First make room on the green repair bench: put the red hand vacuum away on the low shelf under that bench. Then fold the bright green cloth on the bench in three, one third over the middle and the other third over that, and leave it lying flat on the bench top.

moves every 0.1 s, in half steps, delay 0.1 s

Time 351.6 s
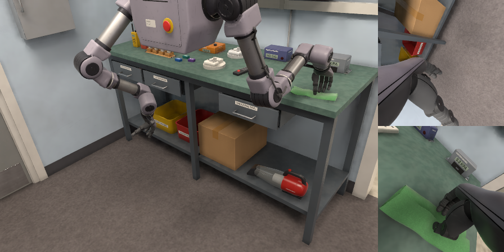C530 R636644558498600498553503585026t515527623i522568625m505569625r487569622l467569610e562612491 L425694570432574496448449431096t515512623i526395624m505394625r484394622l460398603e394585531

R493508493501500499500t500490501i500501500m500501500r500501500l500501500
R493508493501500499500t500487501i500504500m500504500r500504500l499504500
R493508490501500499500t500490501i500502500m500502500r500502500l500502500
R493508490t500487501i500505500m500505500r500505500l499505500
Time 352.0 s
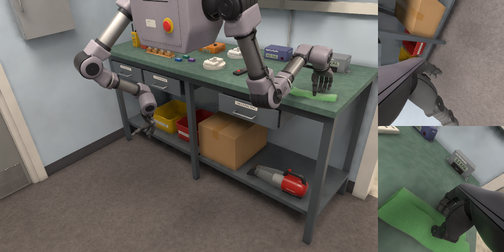C530 R635644557500600498553502585037t515520624i523572625m505572625r487572622l466573610e561612489 L425694570432574497448449431096t515512623i526395624m505394625r484394622l460398603e394585531

R492508491503500500500t500486500i501507500m500507500r499507500l499506500
Rt500486500
Ri500503500m500503500
Rr500501500
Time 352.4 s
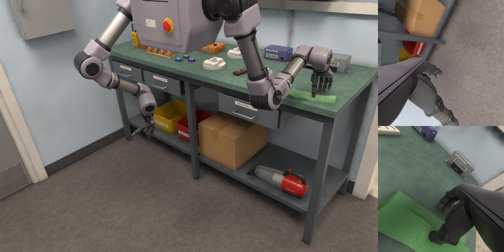C530 R635644556500600500553500585055t515509624i523579625m505579625r486579622l465579610e561612487 L425694570432574496448449431096t515512623i526395624m505394625r484394622l460398603e394585531

Rt500497500
R499500499t500499500
R497498497t500501500
R497494497t501500500i500499500m500499500r500499500
R499488499t500506500i500496500m500495500r500495500l501497500
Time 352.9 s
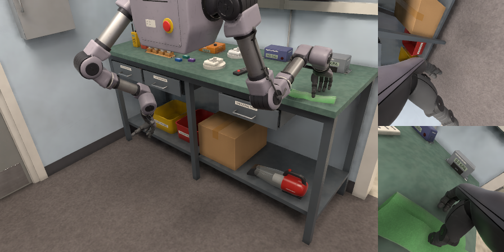C530 R634644556499600499553501585058t515507624i523579625m505579625r486580622l465579610e561612487 L425694570432574496448449431096t515512623i526395624m505394625r484394622l460398603e394585531

R501484499t500510500i499492500m500492500r501492500l501493500
R500482497t500513500i499490500m500490500r501490500l502491500
R497484494t500512500i499489500m500489500r501489500l502490500
R493488493499500501500t500511500i499489500m500489500r501489500l502490500
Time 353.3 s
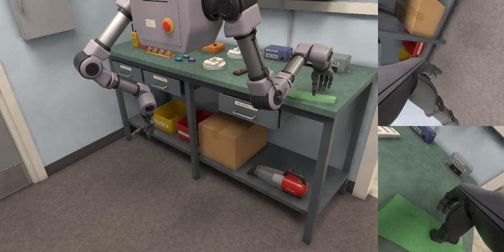C530 R634641556500600500553500585041t515516624i523572625m505572626r487572622l466573610e561612486 L425694570432574496448449431096t515512623i526395624m505394625r484394622l460398603e394585531

R492492488496500501500t500510500i500495500m500494500r501494500l501495500
R491496487494500503500t500510500i500496500m500496500r500496500l501495500
R492498485496500504500t500502499i500497499m500498499
R492502485496500504500t500499500i500499500m500499500
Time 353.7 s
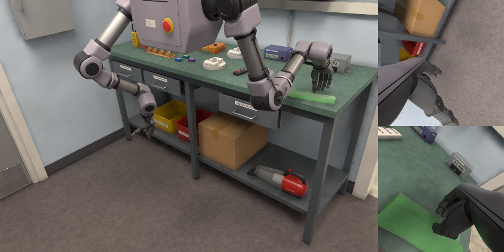C530 R633639553499600497553503585019t515528624i522562625m505562626r488562622l468564610e561612485 L424694570432574496448449431096t515512623i526395624m505394625r484394622l460398603e394585531

R492506485494500503500t500501500
R493510490
R495514494497500503500t500502500
R497518497t500506499i500496499m500498499
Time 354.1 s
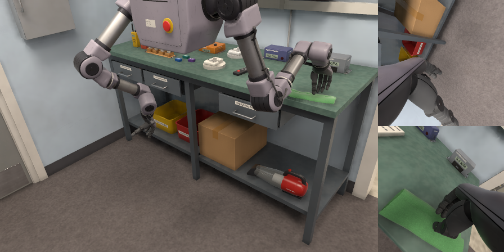C530 R631640551497600494553506585016t515530624i522561625m505561626r488561622l469562610e561612483 L425694570432574496448449431096t515512623i526395624m505394625r484394622l460398603e394585531

R499518499t500500501i500499500m500500499
R499516499t500501500m500499500r500499500l500499500
R500514500m500501500r500500499l500500499
Ri500501500
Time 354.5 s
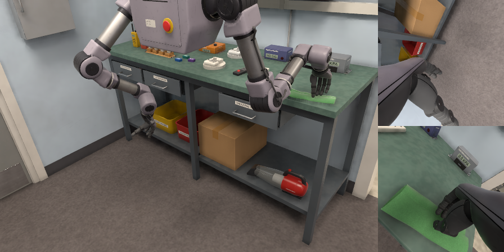C530 R631644550496600494553508585013t515532624i522560625m505560625r488561622l469561610e560613483 L424694570432574496448449431096t515512623i526395624m505394625r484394622l460398603e394585531

Rm500501500r500501500l500501500
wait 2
Rt500504500i500499500m500499500r500496500l501497500
R500506500497500503500t500508498i500496499m500498499r501494500l501494500
Rl501495500
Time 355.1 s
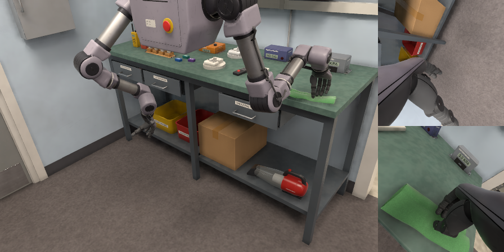C530 R631644550496600493553508584013t515532624i522560625m505561625r488561622l469562609e560613483 L425694570432574496448449431096t515512623i526395624m505394625r484394622l460398603e394585531

Rt500503499i500500499m500501500r500501500l500501500
R497504500501500499500t500496501i500505501m500503501r499506500l499506500
R499502499503500497500t500491501i501508501m500506501r499509500l498509500
R499504499504500496500i500506501r499506500l499506500
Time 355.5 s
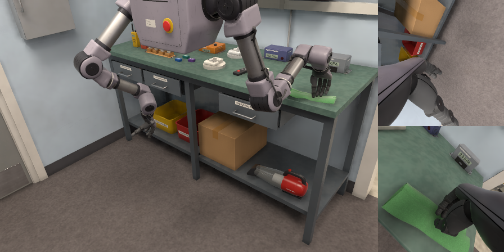C530 R631644550495600492553509584008t515536623i522559624m505560625r488559622l469560609e560613484 L425694570432574496448449431096t515512623i526395624m505394625r484394622l460398603e394585531

Rt500489501i501508500m500506500r499506500l499506500
R497504500504498499500t500492502i501506501m500502501r500502500l500502500
Rt500489502i501509501m500506501r500504500l499504500
R497504497501500499500t500490501l500502500
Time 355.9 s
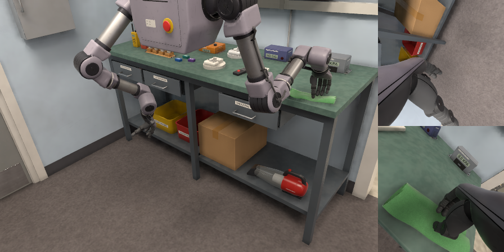C530 R631644550497600495553506585022t515529624i522566625m505566625r487567622l468568609e559613482 L425694570432574496448449431096t515512623i526395624m505394625r484394622l460398603e394585531

R497504497501500499500t500487500i500505500m500507500r499506500l499505500
Rt500492501i500499500m500501500r500501500l500501500
R497504497501500499500t500491500i500501500m500503500r500504500l499504500
Rt500491500i500504500m500504500r500505500l499505500
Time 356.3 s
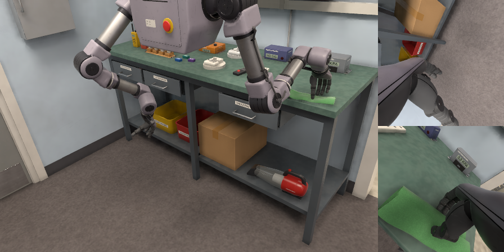C530 R631644550498600496552504585038t515519624i523572625m505572626r487571622l467571610e559613482 L425694570432574496448449431096t515512623i526395624m505394625r484394622l460398603e394585531

hold
Rt500494500i500503500
hold
R499504499t500499500
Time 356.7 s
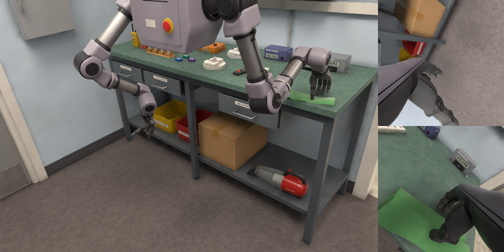C530 R631644550499600497553504585049t515512624i523576625m505576626r487576622l466576610e559613481 L425694570432574497448449431096t515512623i526395624m505394625r484394622l460398603e394585531

R499498499t500501500
R499492499
R500488500t500503500i500497500m500497500r500497500l500498500
R500484500t500507500i499493500m500493500r501493500l501495500
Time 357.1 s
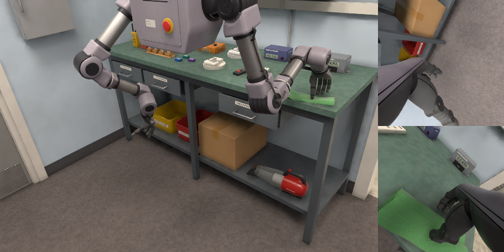C530 R631643550498600497553504585048t515513624i523576625m505576626r487576622l466576610e559613481 L424694570432574496448449431096t515512623i526395624m505394625r484394622l460398603e394585531

R500480500t500510500i499491500m500490500r501490500l502491500
R499482496497500503500t500512500i499489500m500489500r501489500l502490500
R497486494494500505500t500511500i499494500m500494500r500495500
R497492494488500508500t500510500i499494500m500495500r500495500l501496500
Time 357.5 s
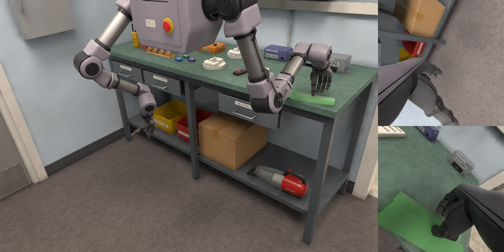C530 R630639549497600495553505585026t515524624i522565626m505564626r488565622l468566610e560612481 L424694570432574496448449431096t515512623i526395624m505394625r484394622l460398603e394585531

R497494494485500511500t500503499i500496499m500497499l501497500
R497500494482500513500t500499500i500498500m500498500r500499500l500499500
R497504494482500510500t500501500m500499500r500499500l500498500
R497508494485500508500i500499500m500499500
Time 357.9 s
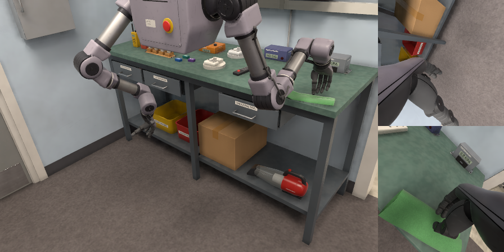C530 R630639548490598485552518584017t515529624i522561625m505561625r488562622l469563610e563612485 L425694570432574497448449431096t515512623i526395624m505394625r484394622l460398603e394585531

R497512494491500505500t501509498i500495499m500497499
R499518496t500501500i500500499m500500499
R499520499t500501500i500502500m500501500
R499516499t499498501
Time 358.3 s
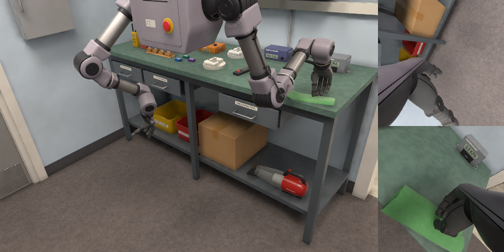C530 R629642546487597480551524582010t516534624i521559625m505560625r488561622l469562610e564611488 L425694569432574496448449431096t515512623i526395624m505394625r484394622l460398603e394585531

R500512500
hold
hold
hold
Rt500499500i500502501m500502500r500501500l500502500
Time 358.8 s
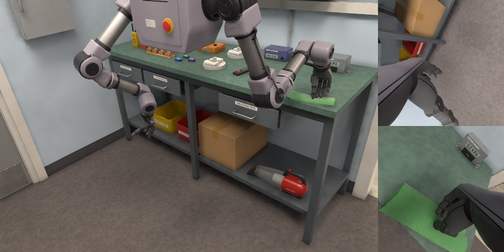C530 R629643547487597480551524582013t515533624i522560625m505561625r488561622l469562610e563611488 L425694570432574496448449431096t515512623i526395624m505394625r484394622l460398603e394585531

R499504499t500498500i500504501m500503500r500502500l499503500
R499506499
R499508499i500505501l500501500
R499510499499502501500i501506501
R500508500
R503508503499504501500i501508501m500502501
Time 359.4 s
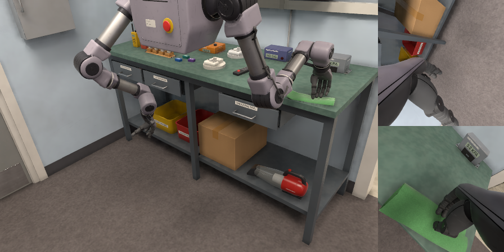C530 R629644547487597480552524582015t515531624i522560624m505562624r488563622l468565610e563612488 L425694570432574497448449431096t515512623i526395624m505394625r484394622l460398603e394585531

R505508509500508500500i501509502
R509508513501510499500m500503502
R512508519501514499500i501510503m500504502
R516508524501516499500i501511503m500505502
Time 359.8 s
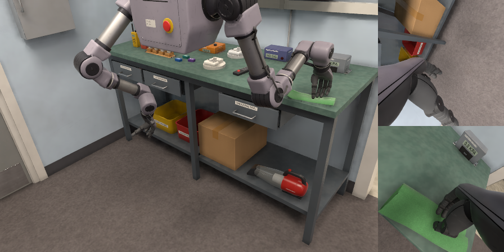C530 R630644548486597481555523580015t515531624i522560624m505561624r488563622l468565610e563611490 L425694569432574497448449431096t515512623i526395624m505394625r484394622l460398603e394585531

R516508526501518499500
R514508525500518500500i501512503m500505502
R512508519500514500500i501512503
R506508513500508500500i501513503m500505502
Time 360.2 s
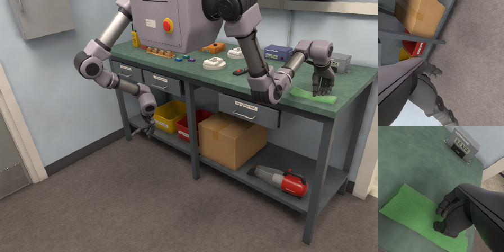C530 R634644553485598484565522573016t515531624i522561624m505562624r488563622l468565610e563611496 L425694569432574497448449431096t515512623i526395624m505394625r484394622l460398603e394585531

R503510506500506500500i501513503m500505502
R500510503i501513503
Ri501513503m500505502
Ri501513503
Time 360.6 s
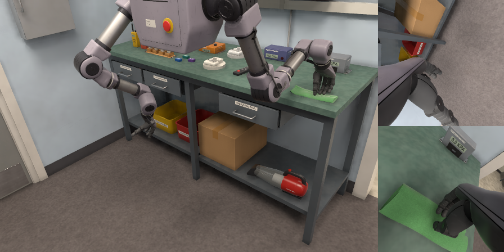C530 R635644555485598485568521570017t515531624i522562625m505564625r488563622l468565610e564610499 L425694570432574496448449431096t515512623i526395624m505394625r484394622l460398603e394585531

R496510498500500500500t500498500i501515503m500505502r500502500l500501500
R495512497506500495500m500506502
R492514494513498488500t500499500m500505502
R490514492513498488500t500497500i502517501m500506501r500502500l499503500
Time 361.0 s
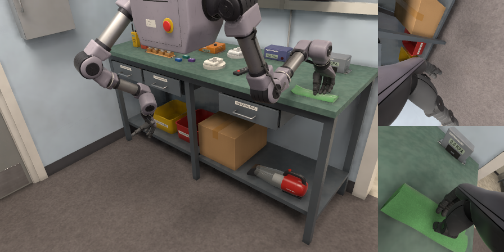C530 R635643555490599490569514571021t515529624i522564626m505566626r488565622l468565610e561611495 L425694570432574496448449431096t515512623i526395624m505394625r484394622l460398603e394585531

R490514492509500492500t500499500i501515501m500504501r500500499l500501500
R492512494504500496500t500496500i502517500m500506500r500503500l499503500
R493512495501500499500t500499500i501514501m500504501r500502500l500501500
R493512495501500499500t500495500i501515500m500507500r500505500l499504500
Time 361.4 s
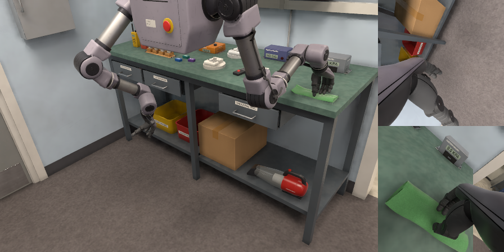C530 R635644554495600495569507572029t515527624i523571626m505570626r487567622l468568610e559613492 L425694570432574496448449431096t515512623i526395624m505394625r484394622l460398603e394585531

R493512495t500497500i501512501m500504501r500503500
R492512494t500494500i501514500m500507500r500505500l499505500
R492512494501500501500t500497500i501512500m500504500r500503500
R492514494t500495500i501514499m500507500r500505500l499505500
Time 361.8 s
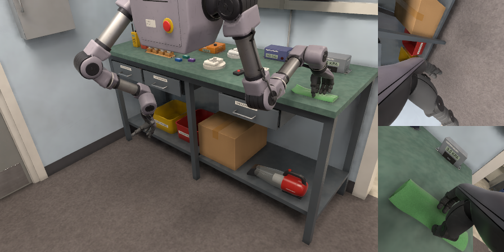C530 R634644553497600496569505572039t515522624i523577626m505576626r487572622l467572610e557613490 L425694570432574496448449431096t515512623i526395624m505394625r484394622l460398603e394585531

R493512495t500496500r500504500l499504500
R495512497i501510500
Ri501507500m500502501
Ri500505501m500500501
Ri500503501
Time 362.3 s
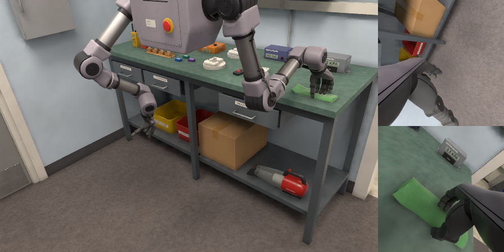C530 R633644553497600497569504572049t514518624i524582625m505580625r487576622l466577610e556614488 L425694570432574496448449431096t515512623i526395624m505394625r484394622l460398603e394585531

R499500501500500500500i500502501m500499501
R499502501496500504500i500501500m500498501
R499502501488502511500i500500501
R501500504483502518500i500498500m500497500
R503498506480500520500i500496500m500497500
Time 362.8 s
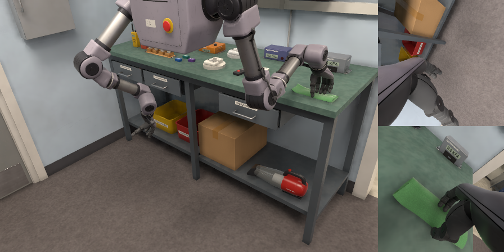C530 R633643553494600493569510571048t514518624i524583626m505579626r487576622l466577610e557613490 L425694570432574497448449431096t515512623i526395624m505394625r484394622l460398603e394585531

R504500504479500522500i500496500m500497500
R504500504478500520500i500495500
R501500501484500515500i500495499
R497504497491500508500m500500499
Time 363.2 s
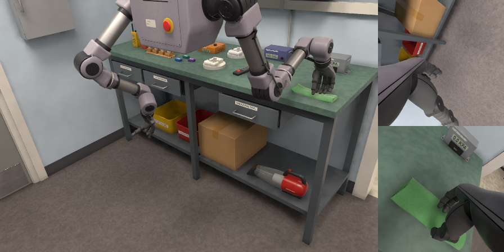C530 R634642554480596480567528569044t514518624i523578626m505576626r487576622l466577610e564610499 L425694570432574497448449431096t515512623i526395624m505394625r484394622l460398603e394585531

R497504497
Ri500499500
Rm500501500
R499500499i500500501
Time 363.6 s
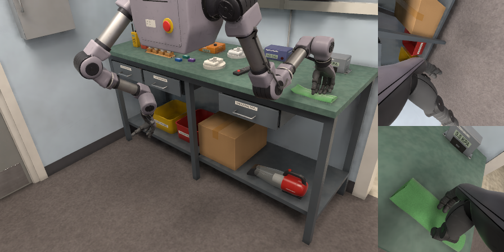C530 R634642554479595478566531568043t514518624i523575625m505576625r487576622l466577610e566609501 L425694570432574497448449431096t515512623i526395624m505394625r484394622l460398603e394585531

R499498499
R496498498i500501501
R493500495
R489502491
R486500488
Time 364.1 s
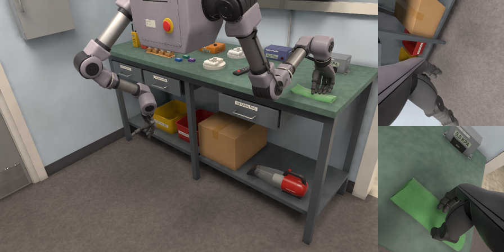C530 R633642553479595478566531568044t514518624i523576626m505576625r487576622l466577610e565609501 L425694570432574496448449431096t515512623i526395624m505394625r484394622l460398603e394585531

R484500485i500500499
R482502486
R482502486
R485500486
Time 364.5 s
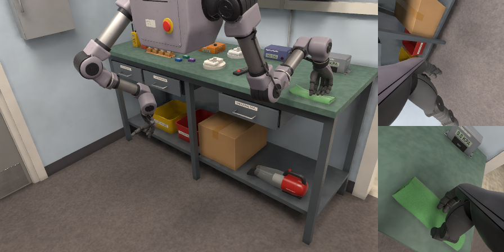C530 R630642550479595478566531568044t514518624i523576625m505576625r487576622l466577610e563611498 L424694570432574496448449431096t515512623i526395624m505394625r484394622l460398603e394585531

R485500486
R486500488
hold
R497500497
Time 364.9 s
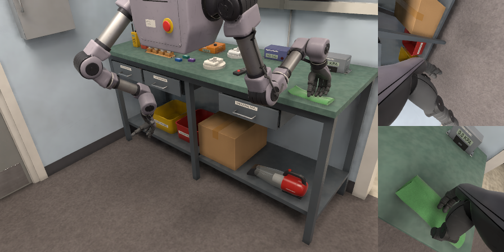C530 R627642548479595478566531568044t514518624i523576625m505576625r487576622l466577610e560612495 L425694570432574496448449431096t515512623i526395624m505394625r484394622l460398603e394585531

hold
hold
hold
R501492501t501501500m500499500r500499500
R501484501t501504500i500496500m500496500r500495500l501497500
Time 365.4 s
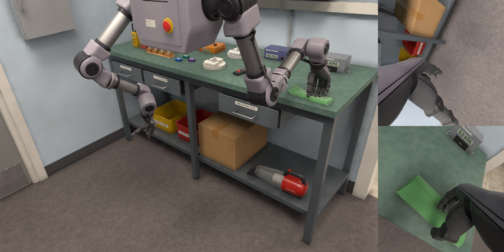C530 R626642547478595478566531568044t514518624i523576625m505576625r487576622l466577610e560612494 L424694570432574496448449431096t515512623i526395624m505394625r484394622l460398603e394585531

R503480503t500505500l501496500
R504480504i500496500m500496500r500495500
R507484510503502497500t500504500i500496500m500496500r500495500l501496500
R509488513505506493500t500504500m500496500r500495500l501496500
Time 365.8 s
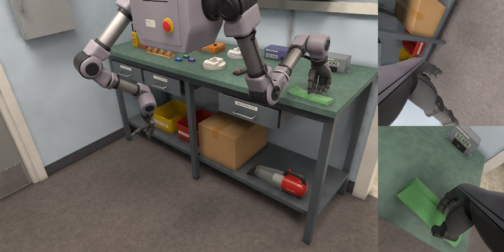C530 R627638548479595478566531568035t515522624i523572625m505572625r487571622l466573610e562611495 L424694570432574496448449431096t515512623i526395624m505394625r484394622l460398603e394585531

R508496515506508492500i500496500m500496500r500495500l501496500
R508502517508510490500t500504500i500496500m500496500r500495500l501495500
R508506517508510490500t500504500m500496500r500495500l501495500
R506504519510510491500t500504500i500496500m500496500r500495500l501495500
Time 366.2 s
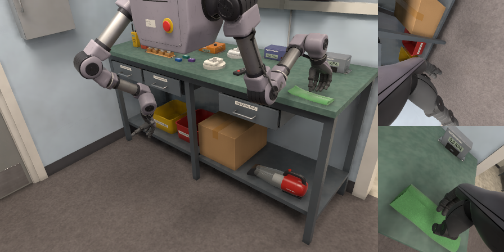C530 R629637552483597484572523565025t515526624i522567625m505567625r488564622l468567610e560612497 L425694570432574496448449431096t515512623i526395624m505394625r484394622l460398603e394585531

R508504517510510491500t500504500i500497500m500496500r500495500l501494500
R509506516508508490500t500504500i500496500m500496500r500495500l501494500
R508512515506508492500t500504500i500496500m500496500r500496500l501494500
R504514513505506493500t500504500i500496500m500496500
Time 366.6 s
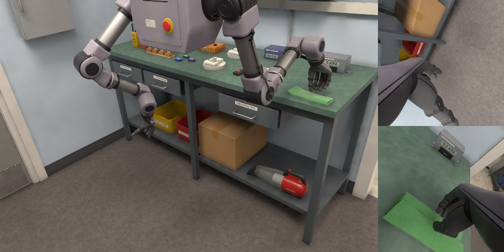C530 R631638556489599491578514561016t515531624i522563625m505562625r488558622l469560610e557612498 L425694570432574496448449431096t515512623i526395624m505394625r484394622l460398603e394585531

R501518507503504495500t500504500i500496500m500495500
R501520504t500504500i500496500
R501520501t500502500i500498500m500499500
R501514501t500505499i500498500m500499500
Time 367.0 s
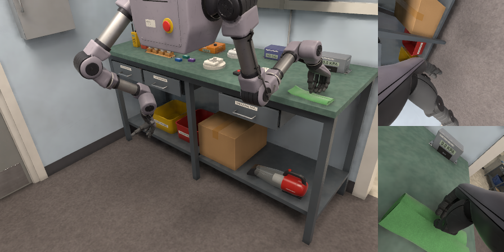C530 R631642557491599493579511560006t515536624i521558625m505557625r488556622l470557610e555613499 L424694570432574496448449431096t515512623i526395624m505394625r484394622l460398603e394585531

R500508500t500501500
Rt500502500r500498500l500498500
Rt501507498i500496499m500498499r500495500l501496500
Rt500501500i500500501m500499500r500499500l500499500
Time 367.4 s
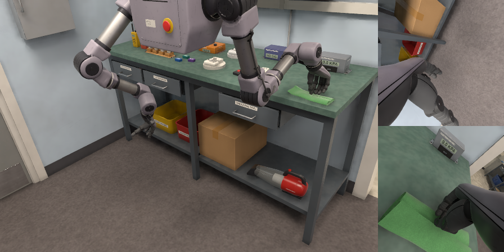C530 R632644557492599493579511560003t515538624i521557625m505556625r488556622l470556610e554613499 L424694570432574496448449431096t515512623i526395624m505394625r484394622l460398603e394585531

Rt500503499i500498500m500499500r500497500l501497500
Rt500505499i500497499m500498500r500497500
Rt500497501i500500499m500501500r500503500l499503500
R500504500501500499500i500501500
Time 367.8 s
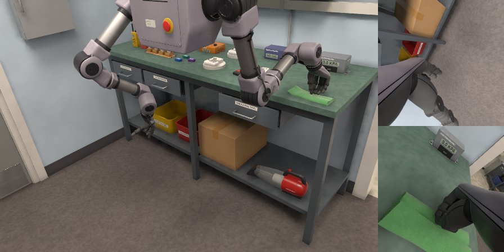C530 R632644557492599493579511560000t515543623i521554625m505554625r489552622l471553610e554613499 L425694570432574496448449431096t515512623i526395624m505394625r484394622l460398603e394585531

R499508499503500497500t500495501
R499508499503500497500l500501500
Rt500498500i500502500m500501500r500501500l500501500
R497506497501500499500t500495500i501507500m500505500r500504500l499504500
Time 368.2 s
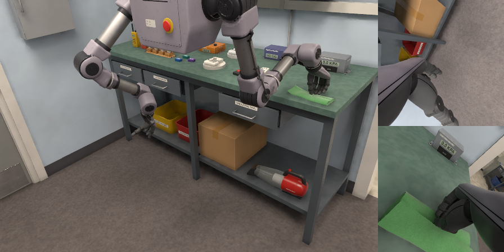C530 R632644557493600495580508560002t515538624i521555625m505556625r488557622l470558610e553613498 L425694570432574496448449431096t515512623i526395624m505394625r484394622l460398603e394585531

R495504494t500498500i500505501m500503501r500501500l500501500
R495504494501500499500t500494500i501508501m500506501r500504500l499503500
R497504497503500497500t499494501i501507502m500506502r500502500
Rt500493500i501511501m500509501r500505500l499505500
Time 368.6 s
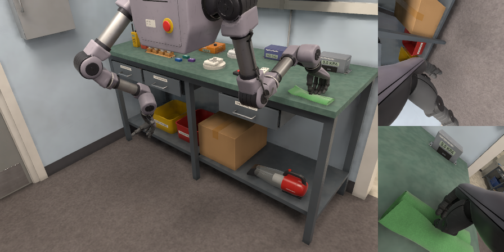C530 R631644557495600496580507560009t515535624i521559624m505559625r488560622l469561610e552614497 L425694570432574496448449431096t515512623i526395624m505394625r484394622l460398603e394585531

R499504499501500499500t500497501i501509502m500507502r500502500l500502500
R497504500501500499500t500494500i501511501m500510501r500504500l499504500
R497506500t500498500m500507501
R497506500500500500500t500495500i501511501m500510501r500505500l499505500
